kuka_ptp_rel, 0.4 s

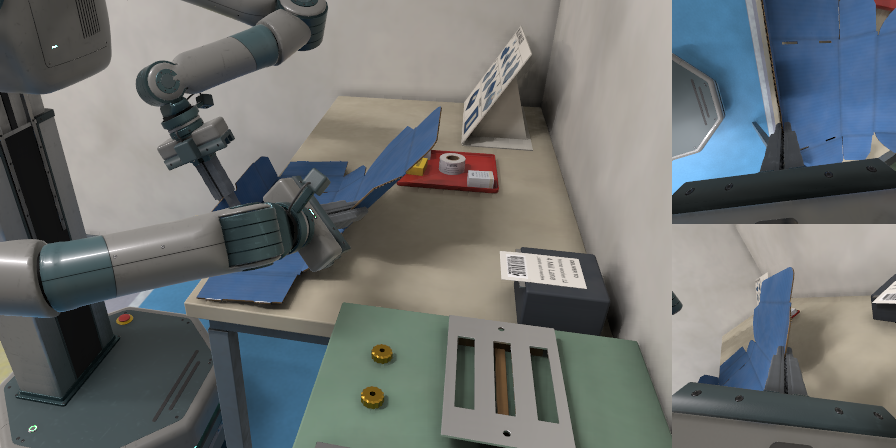R joints 31 41 -36 90 -70 47 -28, 673 -149 894, 35 89 -30, 67 -46 -59, 2. L joints 75 3 -112 126 -135 96 38, 418 -51 819, 42 0 -91, 91 0 42, 3. Torso joints 725. Base. Camera 806 -909 1313, -19 85 -50, 98 21 -1

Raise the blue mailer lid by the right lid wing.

R: PTP_REL {A1 -6.32, A2 -0.53, A3 5.90, A4 3.50, A5 3.73, A6 -0.54, A7 -14.25}
R: GRIP(0.2)
L: PTP_REL {A1 0.01, A2 0.01, A3 0.02, A4 -0.06, A5 0.04, A6 -0.06, A7 -0.07}
L: GRIP(0.0)
